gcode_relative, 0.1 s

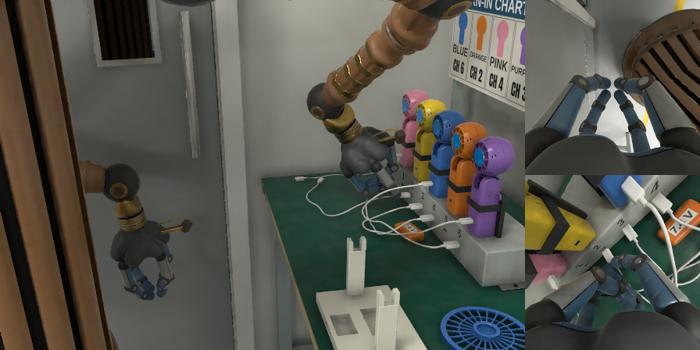R 729 39 851, 52 -28 -81, -71 38 -59, 0, tips 0 34 114, 9 1 177, -1 -7 140, -11 1 178. L 205 281 670, 16 0 -99, 34 -94 6, 16, tips 0 18 179, 18 0 178, 0 -18 179, -17 0 178. Base. Camera -193 -755 1386, 52 76 -38, 81 -58 -4

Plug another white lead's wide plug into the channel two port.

T1 G91 G1 X0.9 Y-0.5 Z0.2
T2 G91 G1 X0.0 Y0.0 Z0.0 A0.0 B0.0 C0.0 S15.7
